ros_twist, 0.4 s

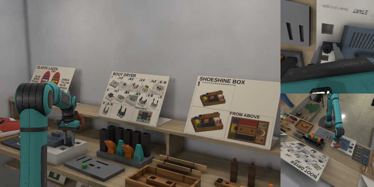R 692 178 865, -1 0 -100, -1 100 0, 35. Camera -790 -626 1461, 95 25 -19, 26 -97 0

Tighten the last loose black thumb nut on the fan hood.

twist: {linear: {x: 0.001, y: -0.001, z: -0.001}, angular: {x: 0.00, y: 0.00, z: 2.03}}
gripper: {position: 0.036}
